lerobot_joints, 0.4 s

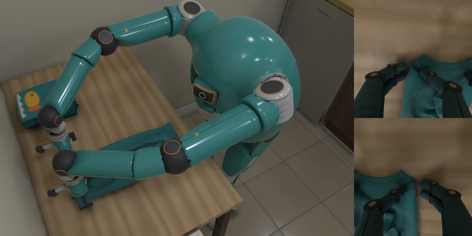R joints 114 29 -113 48 126 -65 123, 638 -83 817, 0 6 -100, 1 -100 -6, 28, tips 0 -23 145, 12 22 146, -12 22 146. L joints 102 26 -77 42 -88 80 -54, 646 69 818, 0 -6 -100, 0 -100 6, 28, tips 0 23 145, 12 -22 146, -12 -22 146. Torso joints 427. Base. Camera 611 640 1793, -32 -56 -76, -87 49 0
{"right_j1.pos": 114.3, "right_j2.pos": 29.1, "right_j3.pos": -113.3, "right_j4.pos": 48.0, "right_j5.pos": 125.7, "right_j6.pos": -65.0, "right_j7.pos": 122.6, "right_grip.pos": 22, "right_thumb_x.pos": 0.0, "right_thumb_y.pos": -23.2, "right_thumb_z.pos": 145.2, "right_index_x.pos": 11.5, "right_index_y.pos": 21.5, "right_index_z.pos": 146.0, "right_middle_x.pos": -11.5, "right_middle_y.pos": 21.7, "right_middle_z.pos": 146.0, "left_j1.pos": 101.6, "left_j2.pos": 26.4, "left_j3.pos": -76.8, "left_j4.pos": 41.7, "left_j5.pos": -88.4, "left_j6.pos": 79.7, "left_j7.pos": -53.8, "left_grip.pos": 22, "left_thumb_x.pos": 0.0, "left_thumb_y.pos": 23.0, "left_thumb_z.pos": 145.5, "left_index_x.pos": 11.5, "left_index_y.pos": -21.7, "left_index_z.pos": 146.2, "left_middle_x.pos": -11.5, "left_middle_y.pos": -21.9, "left_middle_z.pos": 146.1, "t1.pos": 426.8, "forward.pos": 0.0, "left.pos": 0.0, "turn_left.pos": 0.0}

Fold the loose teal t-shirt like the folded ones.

{"right_j1.pos": 114.2, "right_j2.pos": 28.8, "right_j3.pos": -113.2, "right_j4.pos": 47.6, "right_j5.pos": 125.7, "right_j6.pos": -65.1, "right_j7.pos": 122.5, "right_grip.pos": 6, "right_thumb_x.pos": 0.0, "right_thumb_y.pos": -9.2, "right_thumb_z.pos": 140.6, "right_index_x.pos": 11.5, "right_index_y.pos": 11.4, "right_index_z.pos": 143.5, "right_middle_x.pos": -11.5, "right_middle_y.pos": 11.6, "right_middle_z.pos": 143.4, "left_j1.pos": 101.7, "left_j2.pos": 26.0, "left_j3.pos": -76.8, "left_j4.pos": 41.2, "left_j5.pos": -88.3, "left_j6.pos": 79.7, "left_j7.pos": -54.0, "left_grip.pos": 6, "left_thumb_x.pos": 0.0, "left_thumb_y.pos": 8.5, "left_thumb_z.pos": 140.3, "left_index_x.pos": 11.5, "left_index_y.pos": -11.1, "left_index_z.pos": 143.5, "left_middle_x.pos": -11.5, "left_middle_y.pos": -12.3, "left_middle_z.pos": 143.4, "t1.pos": 426.0, "forward.pos": -0.1, "left.pos": 0.0, "turn_left.pos": 0.0}
